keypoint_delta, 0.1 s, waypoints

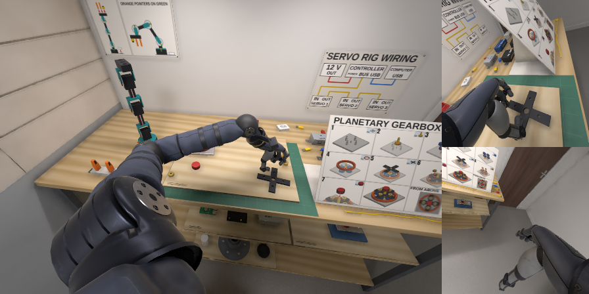R 534 279 -218, 0 100 0, 79 0 62, 96, tips 15 -12 123, 21 106 124, 4 106 125, -13 107 122, -28 104 102. L 199 485 453, 11 97 -21, -89 0 -46, 29, tips 16 -17 107, 16 -77 108, 6 -44 74, -10 -40 66, -21 -39 60. Base. Head 52 40. Camera 547, 0 64 77, 100 0 0

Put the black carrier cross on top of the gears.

R500500500 L499516500497500498505499502t500501500i500501500m500500499r500500499l500500498 B500500500
